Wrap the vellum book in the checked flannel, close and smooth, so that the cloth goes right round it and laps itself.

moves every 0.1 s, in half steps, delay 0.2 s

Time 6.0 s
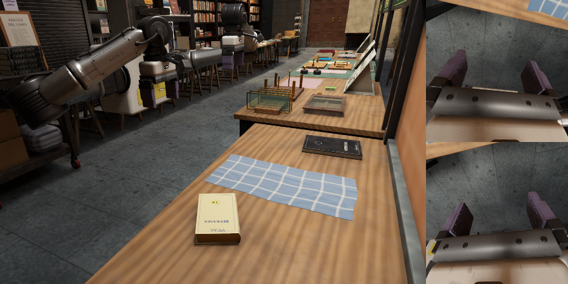C523 R460549440499600500455500411094e394539411 L517538524500600499454499411094e539529594

hold
B500500494
B500500481
B500500468
B500500466
B500500478
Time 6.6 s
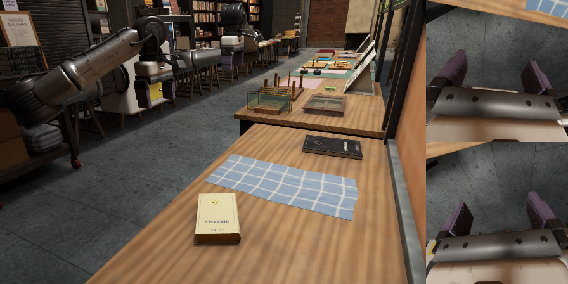C523 R454549438499600500450500413094e386539412 L515538519500600499450499413094e541529588

hold
hold
hold
hold
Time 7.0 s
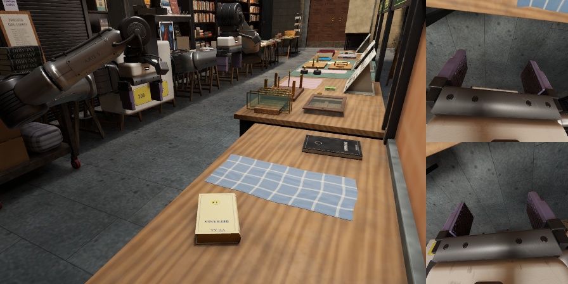C523 R449549436500600500447500415094e381539413 L513538515500600499447499416094e541529583

hold
R500504500 L500504500
R502516501e500516500 L502516501e500516500
R500532500e500534500 L500532500e500534500
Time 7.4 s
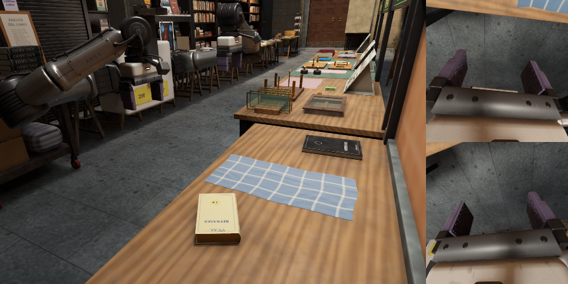C523 R449549436499600500447500415094e381539413 L513539515500600499447499415094e541529583

R498546499e500546500 L500546500e500546500
R500554500e496548500 L500554500e502550501
R500550500e496542500 L500550500e501546503
R500544500e498542499 L500544500e500542500
